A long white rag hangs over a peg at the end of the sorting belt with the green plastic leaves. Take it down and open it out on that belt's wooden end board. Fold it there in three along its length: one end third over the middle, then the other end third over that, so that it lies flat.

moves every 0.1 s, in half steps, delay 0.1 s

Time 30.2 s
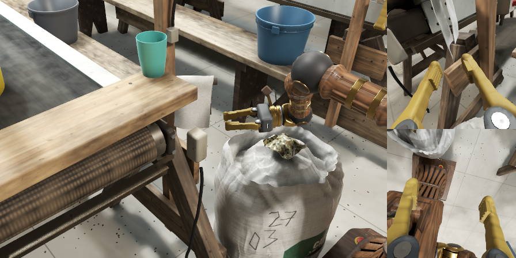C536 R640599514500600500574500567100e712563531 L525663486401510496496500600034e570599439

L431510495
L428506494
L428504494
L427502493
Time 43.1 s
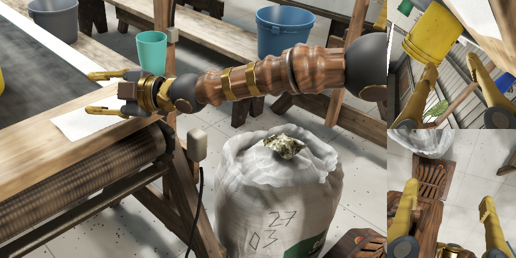C536 R640598515500600500574500567100e712563531 L450600418410523537495580440050e568559367

L504498496
Le483510529
hold
hold
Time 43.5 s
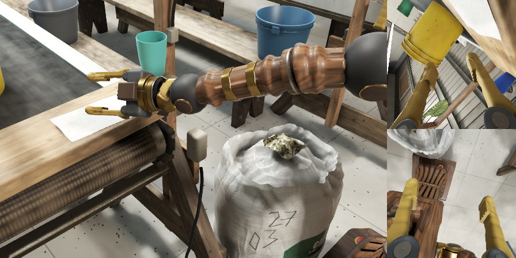C536 R640598515500600500574500567100e712562531 L451600418410523537495580440050e568559367

hold
hold
hold
L504496502504500499500
L508496515513500499500
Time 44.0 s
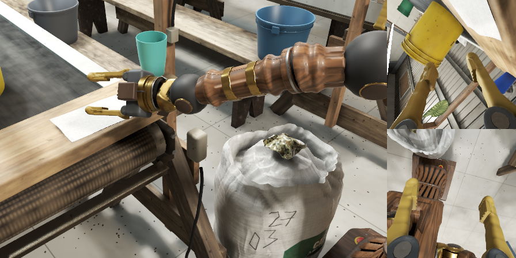C536 R640598515500600500574500567100e712562531 L451600418410523537496580440050e568559367

L510498532526500496500
L514498549540500494500
L518496562554496489500e468540518
L523494568566494484500e467546514
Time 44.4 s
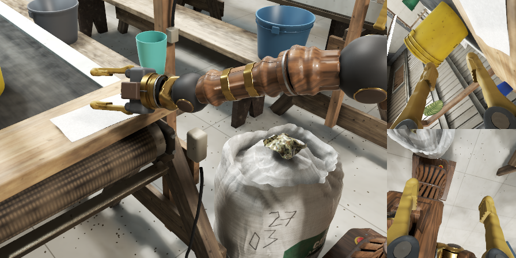C536 R640598515500600500574500567100e712563531 L452600426411518541499591459050e566561367

L527490570576490477500e464550511
L530488564582486472500e464552511
L532488554587482465500e464554508
L536492543589480458500e467556505
